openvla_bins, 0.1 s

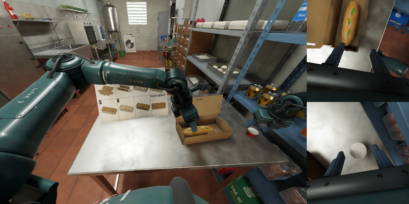R 523 129 518, 8 63 77, 95 18 -24, 66. L 151 83 422, 42 68 60, 17 59 -79, 62. Base. Camera 1296, 0 -80 -60

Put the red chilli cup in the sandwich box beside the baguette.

128 133 133 128 128 128 140 128 128 128 128 128 128 143 128 128 128
